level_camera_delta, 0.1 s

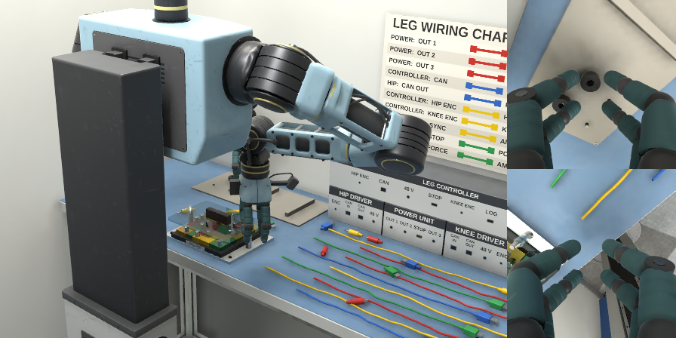R 9 686 1376, 0 100 1, 12 1 -99, 20, tips 19 -18 131, 19 18 131, -19 18 131, -19 -18 131. L -20 738 1845, 0 100 0, -10 0 -100, 23, tips 19 20 131, 19 -20 131, -19 -20 131, -19 20 131. Base. Camera 787, 0 37 93, 100 -1 0

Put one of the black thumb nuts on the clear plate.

R503500500500502500501t500500500i500500500m500499500r500500500 L500501500500500500499t500499500i500502499m500502499r500499499 B500500500
